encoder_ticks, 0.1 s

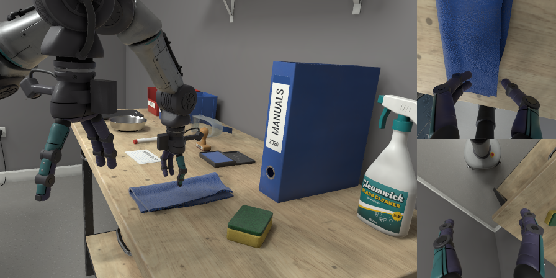R joints 139 -6 47 83 -28 -66 -37, 326 21 202, 0 0 -100, 0 100 0, 83, tips 0 -50 96, 8 49 97, -8 49 97. L joints 125 5 -40 104 47 -35 71, 284 375 67, -3 8 -100, 77 -63 -7, 39, tips 0 26 96, 8 -24 96, -8 -25 97. Torso joints 398. Camera 550 -258 337, -28 92 -26, 95 31 6
3625,1982,2579,2992,1728,1303,1631,83,0,-50,96,8,49,97,-8,49,97,3469,2100,1588,3235,2580,1648,2855,39,0,26,96,8,-24,96,-8,-25,97,398

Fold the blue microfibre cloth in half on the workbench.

3625,1982,2579,2992,1728,1303,1631,83,0,-50,96,8,49,97,-8,49,97,3536,2090,1640,3344,2573,1711,2758,37,0,25,96,8,-24,96,-8,-24,97,398
